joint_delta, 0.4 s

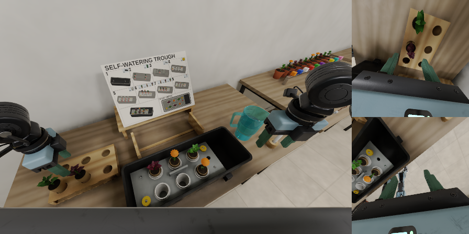R joints 116 70 -94 129 98 -93 60, 349 -303 1073, 1 0 -100, 0 -100 0, 69. L joints 101 84 -91 132 -94 87 -13, 317 371 999, 0 0 -100, 88 48 0, 62. Torso joints 490. Base. Head 0 46. Camera 130 0 1415, 70 0 -72, 0 -100 0

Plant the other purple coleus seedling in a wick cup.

L460498478492454456500498 B500500500
